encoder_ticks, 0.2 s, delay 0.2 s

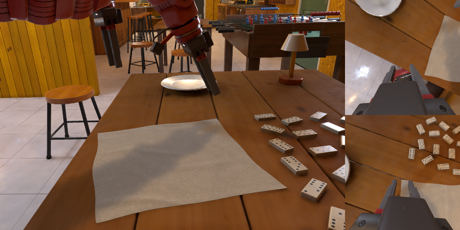R joints -19 11 23 17 26 -29 31, 692 -304 88, 35 -21 -91, -51 -86 1, 31. L joints 14 11 -36 16 -56 -36 1, 570 -60 140, 7 -8 -99, -19 -98 6, 40. Torso joints 735. Camera 176 -720 289, 62 68 -38, 73 -68 -3
1827,2177,2311,2237,2339,1722,2399,31,2213,2175,1636,2235,1410,1635,2062,40,735

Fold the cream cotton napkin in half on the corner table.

1805,2182,2313,2220,2330,1735,2379,23,1960,2107,1664,2311,1391,1691,1750,23,735
